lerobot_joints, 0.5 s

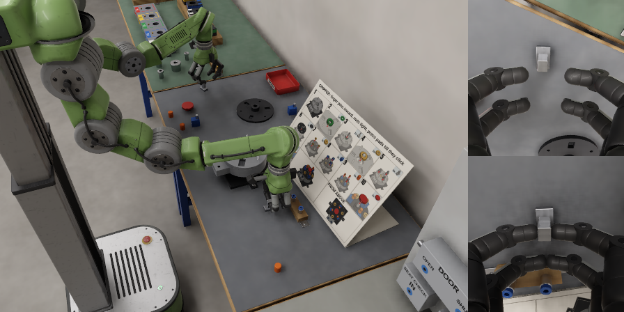R joints 18 6 41 53 137 123 37, 532 -340 21, 0 0 -100, 12 99 0, 9, tips 18 -13 131, 18 11 131, -18 7 130, -18 -7 130. L joints 14 3 42 60 130 135 -45, 527 311 54, 0 0 -100, 94 33 0, 33, tips 19 25 131, 18 -25 131, -18 -25 131, -18 25 131. Torso joints 789. Base. Camera 135 -1057 1012, 25 67 -70, 94 -35 -1
{"right_j1.pos": 17.5, "right_j2.pos": 5.7, "right_j3.pos": 40.8, "right_j4.pos": 52.9, "right_j5.pos": 137.2, "right_j6.pos": 123.2, "right_j7.pos": 36.8, "right_grip.pos": 7, "right_thumb_x.pos": 18.4, "right_thumb_y.pos": -13.5, "right_thumb_z.pos": 130.6, "right_index_x.pos": 18.4, "right_index_y.pos": 11.5, "right_index_z.pos": 130.6, "right_middle_x.pos": -18.4, "right_middle_y.pos": 6.9, "right_middle_z.pos": 130.3, "right_ring_x.pos": -18.4, "right_ring_y.pos": -6.9, "right_ring_z.pos": 130.3, "left_j1.pos": 14.5, "left_j2.pos": 3.3, "left_j3.pos": 42.5, "left_j4.pos": 60.4, "left_j5.pos": 130.1, "left_j6.pos": 134.6, "left_j7.pos": -45.1, "left_grip.pos": 27, "left_thumb_x.pos": 18.5, "left_thumb_y.pos": 24.8, "left_thumb_z.pos": 130.9, "left_index_x.pos": 18.4, "left_index_y.pos": -24.6, "left_index_z.pos": 131.3, "left_middle_x.pos": -18.4, "left_middle_y.pos": -24.6, "left_middle_z.pos": 131.0, "left_ring_x.pos": -18.4, "left_ring_y.pos": 24.7, "left_ring_z.pos": 131.0, "t1.pos": 789.1, "forward.pos": 0.0, "left.pos": 0.0, "turn_left.pos": 0.0}

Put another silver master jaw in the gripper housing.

{"right_j1.pos": 17.5, "right_j2.pos": 4.6, "right_j3.pos": 45.0, "right_j4.pos": 53.0, "right_j5.pos": 134.1, "right_j6.pos": 128.2, "right_j7.pos": 32.1, "right_grip.pos": 0, "right_thumb_x.pos": 18.4, "right_thumb_y.pos": -6.0, "right_thumb_z.pos": 127.6, "right_index_x.pos": 18.4, "right_index_y.pos": 1.7, "right_index_z.pos": 126.1, "right_middle_x.pos": -18.4, "right_middle_y.pos": -0.8, "right_middle_z.pos": 125.8, "right_ring_x.pos": -18.4, "right_ring_y.pos": 0.8, "right_ring_z.pos": 125.8, "left_j1.pos": 14.5, "left_j2.pos": 3.3, "left_j3.pos": 42.5, "left_j4.pos": 60.4, "left_j5.pos": 130.1, "left_j6.pos": 134.6, "left_j7.pos": -45.1, "left_grip.pos": 27, "left_thumb_x.pos": 18.5, "left_thumb_y.pos": 24.8, "left_thumb_z.pos": 130.9, "left_index_x.pos": 18.4, "left_index_y.pos": -24.7, "left_index_z.pos": 131.2, "left_middle_x.pos": -18.4, "left_middle_y.pos": -24.2, "left_middle_z.pos": 130.9, "left_ring_x.pos": -18.4, "left_ring_y.pos": 24.9, "left_ring_z.pos": 130.9, "t1.pos": 789.1, "forward.pos": 0.1, "left.pos": 0.0, "turn_left.pos": 0.0}
